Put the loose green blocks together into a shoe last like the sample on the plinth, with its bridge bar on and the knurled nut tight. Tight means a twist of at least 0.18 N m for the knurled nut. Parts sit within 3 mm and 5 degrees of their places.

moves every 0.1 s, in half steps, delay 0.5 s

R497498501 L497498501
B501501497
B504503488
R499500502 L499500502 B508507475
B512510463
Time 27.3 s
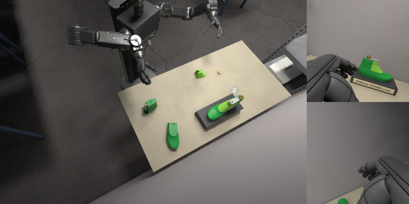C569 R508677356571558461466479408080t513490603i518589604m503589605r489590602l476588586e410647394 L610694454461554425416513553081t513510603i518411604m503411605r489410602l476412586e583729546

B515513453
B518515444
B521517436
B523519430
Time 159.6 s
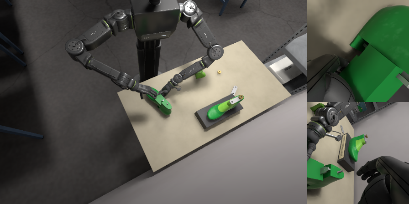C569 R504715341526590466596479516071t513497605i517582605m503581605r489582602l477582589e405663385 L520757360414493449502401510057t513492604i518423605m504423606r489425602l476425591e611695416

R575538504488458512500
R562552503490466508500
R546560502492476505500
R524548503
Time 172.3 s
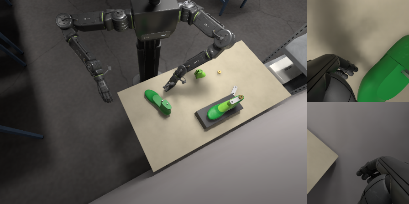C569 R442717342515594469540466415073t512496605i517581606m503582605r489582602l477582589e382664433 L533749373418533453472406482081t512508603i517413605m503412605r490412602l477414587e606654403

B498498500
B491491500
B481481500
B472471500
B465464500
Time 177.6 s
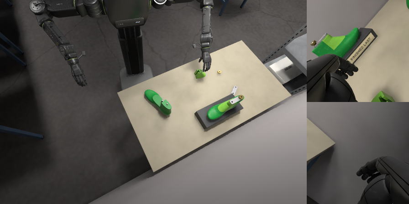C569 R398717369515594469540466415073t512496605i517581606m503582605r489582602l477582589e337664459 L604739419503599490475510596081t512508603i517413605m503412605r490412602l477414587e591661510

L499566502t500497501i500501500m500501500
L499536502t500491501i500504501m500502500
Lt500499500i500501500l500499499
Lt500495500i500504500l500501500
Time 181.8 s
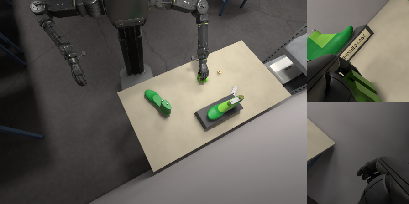C569 R398717369515594469540466415073t512496605i517581606m503582605r489582602l477582589e337665460 L608763409505595470482530594046t512490604i518431605m503432605r490434602l477435592e589686503

L503500523480498495500t500498500i500501500m500501500r500501500e454550526
L501498524492500498500t500501500i500499500m500499500r500499500l500499500e477516521
L501492536504500500500t500502500i500499500m500498500r500498500l500498500e504478528
L500488549515500502500t500501500m500499500r500499500l500499500
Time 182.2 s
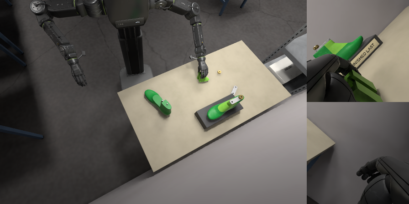C569 R398717369515594469540466415073t512496605i517581606m503582605r489582602l477582589e337665460 L608762412509588452482548586046t513490604i518431605m503432605r490434602l477435592e581697513

L498486560526500504500t500501500i500499500m500499500r500499500l500499500
L494490555527500505500t500505500i500495500m500495500r500494500l500494500
L494494536518500504500t500511500i500489500m500490500r500487500l500486498
Lt500515499i500487500m500487500r500486500l500485496e505482508
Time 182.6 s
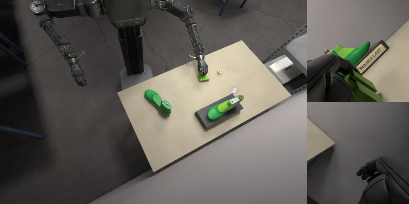C569 R397717369515594469540466415073t512496605i517581606m503582605r489582602l477582589e337665460 L609761416511582444483557580048t513491604i518430605m503431605r490433602l477435592e573706520

L498498503503500502500t500510500i500492500r500489500l500490497e495504504
Lt500504500e491512504
Lt500499500
Ll500499500e488516504
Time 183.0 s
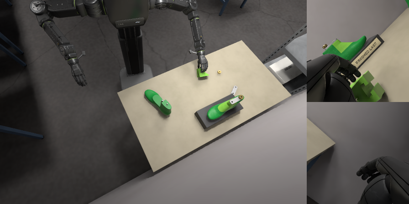C569 R398717369515594469540466415073t512496605i517581606m503582605r489582602l477582589e337665460 L608760426510589456482545587060t513497605i518424606m503425606r490427602l477427592e578694525

Le484522507
Le479530508
Le472536507
Le464548506
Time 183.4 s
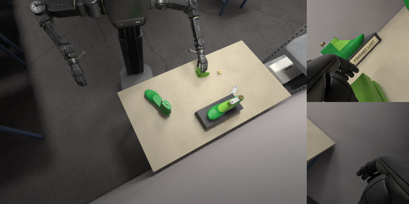C569 R398717369515594469540466415073t512496605i517581606m503582605r489582602l477582589e337665460 L608760426509590457482544588078t513507604i518416605m503416605r490416602l477417588e577695526

L500498504503500499500t500502500i500498500m500498500r500497500l499497498e457552504
L499498521513500501500t500505499i500495499m500494500r500494500l499495497e493500512
L497494536526500504500e534438514
L494490536535500508500e554410507
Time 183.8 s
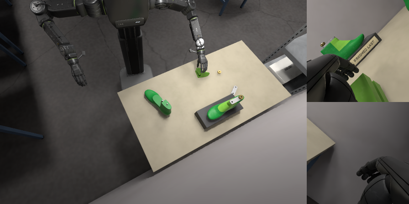C569 R398717369515594469540466415073t512496605i517581606m503582605r489582602l477582589e337665460 L608760426509590457482544588077t513505604i518416605m503416605r490416602l477417589e574700527

L497486524536500510500e548422494
L509472508523504516500
L523456497509510524500
L530444490498514529500
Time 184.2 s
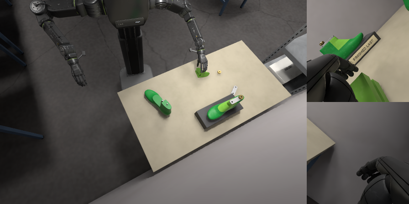C569 R397717369515594469540466415073t512496605i517581606m503582605r489582602l477582589e337665460 L608760428508592461481540590081t512508604i518412605m503412606r490411603l477416588e570704528

L530444486493514531500
L521458489492510521500
L510478495495506511500
hold
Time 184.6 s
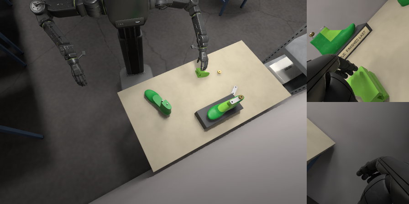C569 R398717369515594469540466415073t512496605i517581606m503582605r489582602l477582589e337665460 L608757432501598478480522596081t512510603i518411604m503410605r490410602l477415587e578691528

hold
hold
L499516494500494500500
L497536486499490502500
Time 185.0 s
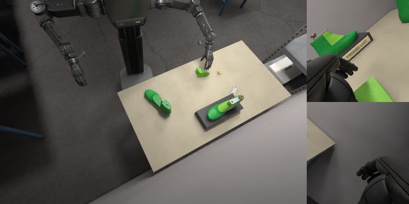C569 R398717369515594469540466415073t512496605i517581606m503582605r489582602l477582589e337665460 L613748430484596476484522596081t512510603i518411604m503410605r490410602l477415587e580691523

L495554481498488503500
L494562480499490502500
L492560483499492502500
L491554488500496500500
L492540490
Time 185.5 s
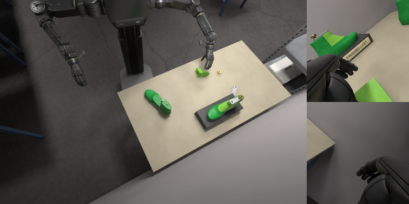C569 R398717369515594469540466415073t512496605i517581606m503582605r489582602l477582589e337665460 L612749430483596476484522596081t512510603i518411604m503410605r490410602l477415587e580692523

L495528492
L498516496
L498506499
hold
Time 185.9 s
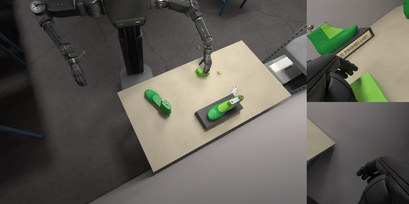C569 R398717369515594469540466415073t512496605i517581606m503582605r489582602l477582589e337665460 L612759426483595474478522595081t512510603i518411604m503410605r490410602l477415587e580696519

Lt500493501i500503501m500503500r500503500l500503502
Lt500487501i500508501m500508500r500508500l500505503
Lt500486501i500512501m500511500r500511500
Lt500499500i500511500m500511500r500511500l500501501
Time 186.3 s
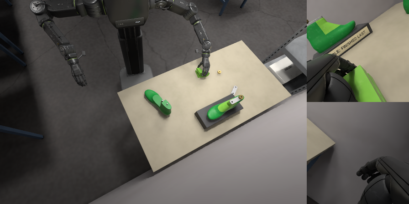C569 R398717369515594469540466415073t512496605i517581606m503582605r489582602l477582589e337665460 L611765424483595474477522595081t512510603i518411604m503410605r490410602l477415587e578701516

Lt500494501i500499500m500499500r500504500l500501500
Lt500484501i500502501m500498500
Lt501472499i500506501m500501500r500501500
Lt500474499i499512502m500504500r500503500
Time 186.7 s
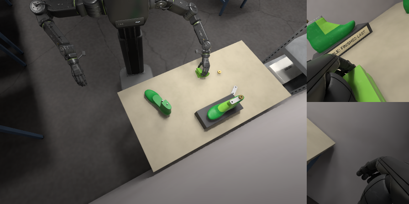C569 R398717369515594469540466415073t512496605i517581606m503582605r489582602l477582589e337665460 L611765424483595474477522595073t513502604i518417606m503416605r490416603l477419589e578701516

Lt500474498i499515501m500506500l500503502
Lr500504500
Lr500504500
Lt499474498i500513501r500504500l501501500
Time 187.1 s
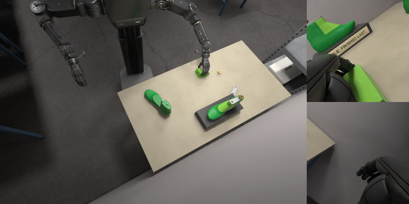C569 R398717369515594469540466415073t512496605i517581606m503582605r489582602l477582589e337665459 L611765424483595474477522595068t513499605i518418605m503419606r490421602l477420589e578701516

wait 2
L499494502r501505500l500503501
L499488502
L499476502
L501464503
L501448503
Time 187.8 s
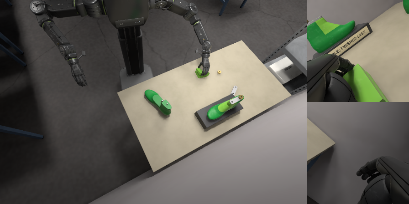C569 R398717369515594469540466415073t512496605i517581606m503582605r489582602l477582589e337665460 L611765424483595474477522595066t513498605i517420605m503420605r489421602l477420590e578701516

L501434503
L499426502
L497430501
L496450500
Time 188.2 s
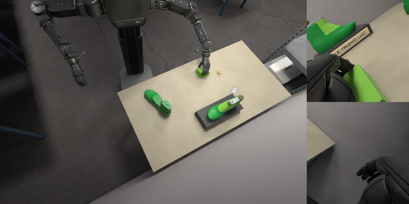C569 R398717369515594469540466415073t512496605i517581606m503582605r489582602l477582589e337665459 L611763424483595474477522595066t513498605i517420605m503420605r490421602l477421590e579699516

Lt498474497i501513501l500501501
hold
hold
hold
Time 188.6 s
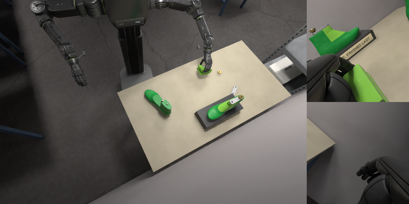C569 R398717369515594469540466415073t512496605i517581606m503582605r489582602l477582589e337665459 L611751425484595474477522595066t513498605i517420605m503420605r490421602l477421590e583689520

L489494495495496509500
L478488486488490516500
L465482476480486525500
L459480470477482530500
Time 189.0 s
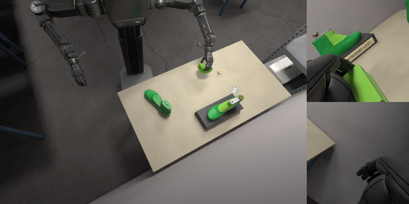C569 R398717369515594469540466415073t512496605i517581606m503582605r489582602l477582589e337665460 L611748424483595474477522595066t513499604i518420605m503420606r490421602l477419590e583687521

L457478467475482534500
L455478466476482535500
L454480465476480535500
L454480465476480535500e494516499
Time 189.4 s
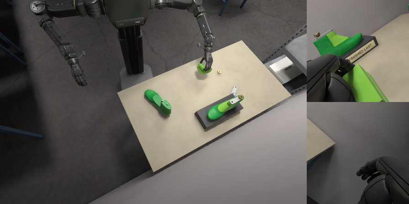C569 R398717369515594469540466415073t512496605i517581606m503582605r489582602l477582589e337665459 L608747422479593470472524593066t513499604i518420605m503420606r490421602l476420590e583688521

L455482466478480536500e498508496
L457482467480480537500e500506493
L454482467481480538500e498510492
L453484466483480539500e496514491
